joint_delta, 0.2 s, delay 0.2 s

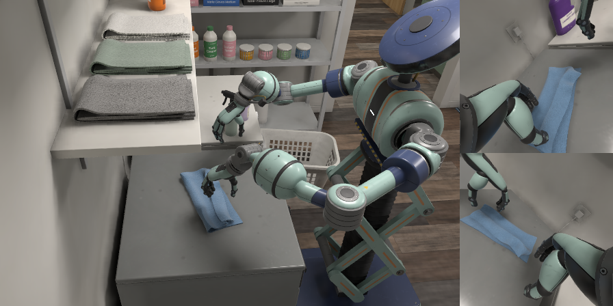R joints 58 29 -41 107 46 -101 34, 572 -134 148, -10 -3 -99, 96 26 -10, 60, tips 15 9 124, 21 84 125, 4 84 125, -12 85 121. L joints 89 36 -91 92 72 -60 36, 624 109 103, -9 1 -100, -90 43 9, 56, tips 15 -11 124, 21 -83 125, 4 -83 125, -13 -83 121. Torso joints 389. Camera 721 1072 1036, -9 -78 -62, -99 10 2

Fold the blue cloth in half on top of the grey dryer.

R452564539626507499534499t500499500i500501500m500501500r500500500 L469489527444586558260501t500501501i500500500m500500499r500500500
